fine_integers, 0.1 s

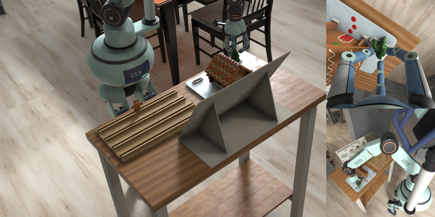R 409 314 94, -1 -2 -100, 5 100 -2, 32, tips 0 -24 146, 21 12 146, -21 12 146. Base. Camera 1593 -790 1080, -68 40 -62, 58 80 -12
40920,31384,9428,-755,-31344,373,3229,0,-2420,14636,2093,1196,14622,-2094,1198,14606,0,0,0

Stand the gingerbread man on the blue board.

40890,31425,9929,-756,-31343,373,3273,0,-2447,14643,2153,1261,14607,-2180,1249,14587,6,2,-2
